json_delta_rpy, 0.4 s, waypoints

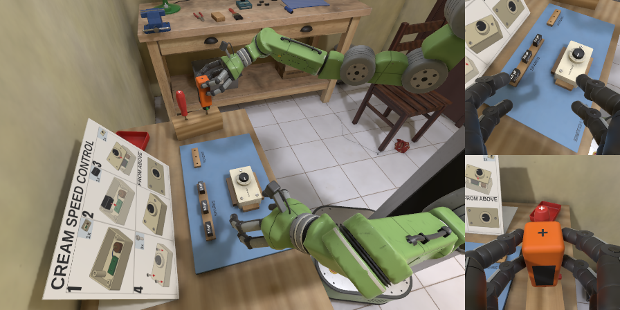R 773 -225 200, 81 42 -42, 46 -89 -1, 38, tips 18 -26 147, 18 28 147, -18 28 147, -18 -26 147. L 574 240 188, 50 -51 -70, -71 -70 0, 75, tips 18 46 147, 18 -45 147, -18 -45 147, -18 45 147. Base. Camera 592 468 655, 8 -64 -77, -99 -11 -2

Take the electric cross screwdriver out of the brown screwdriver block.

{"right": {"position": {"x": 0.7, "y": -0.6, "z": 37.2}, "grip": 0.16, "thumb": {"thumb_x": 0.0, "thumb_y": 38.4, "thumb_z": -20.2}, "index": {"index_x": 0.0, "index_y": -51.7, "index_z": -32.2}, "middle": {"middle_x": 0.0, "middle_y": -52.5, "middle_z": -31.9}, "ring": {"ring_x": 0.0, "ring_y": 50.4, "ring_z": -31.3}}, "left": {"position": {"x": 0.3, "y": -0.1, "z": -0.2}, "thumb": {"thumb_x": 0.0, "thumb_y": -0.2, "thumb_z": 0.0}, "index": {"index_x": 0.0, "index_y": -0.9, "index_z": 0.0}, "middle": {"middle_x": 0.0, "middle_y": -0.9, "middle_z": 0.0}, "ring": {"ring_x": 0.0, "ring_y": 0.9, "ring_z": 0.0}}, "base": {"forward": -0.1, "left": 0.1, "turn_left": 0.0}}
